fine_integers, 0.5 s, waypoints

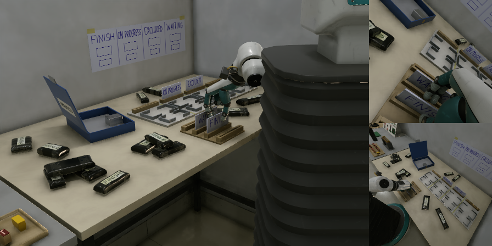R 239 -306 61, 0 0 -100, 77 -64 1, 24, tips 15 27 124, 24 66 125, 6 66 125, -10 40 66, -21 39 60. Base. Camera 293 804 476, 4 -93 -37, -100 -4 -3
23927,-30582,6137,28374,13367,26,2426,1466,2707,12409,2356,6623,12477,646,6642,12484,-998,3992,6638,-2106,3903,5978,0,0,0

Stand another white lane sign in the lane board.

24049,-30632,6126,28369,13364,23,1689,1466,3107,12409,2356,6323,12477,646,6242,12484,-1003,4040,6608,-2131,3952,5939,3,-18,4
